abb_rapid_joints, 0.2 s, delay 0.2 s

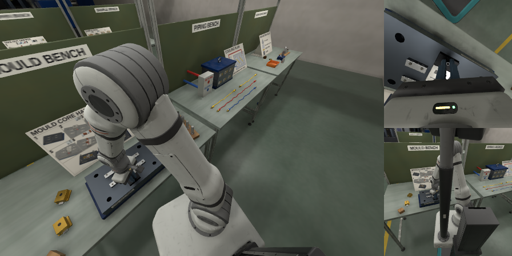R joints -40 20 131 0 28 168, 352 247 85, 0 0 -100, -80 61 0, 8. Torso joints 533. Base. Head -29 47. Camera -7 112 714, 60 -33 -73, -48 -88 0
MoveAbsJ [-40.3,20.1,131.5,-0.4,28.3,167.9], vmax, fine, tool0;
g_MoveTo 8.3;
Set_torso [532.7];
Set_base [0.0,0.0,0.0];
Set_head [-28.7,46.9];

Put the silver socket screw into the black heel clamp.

MoveAbsJ [-40.1,19.9,131.5,-0.1,28.1,166.3], vmax, fine, tool0;
g_MoveTo 23.3;
Set_head [-28.6,47.0];
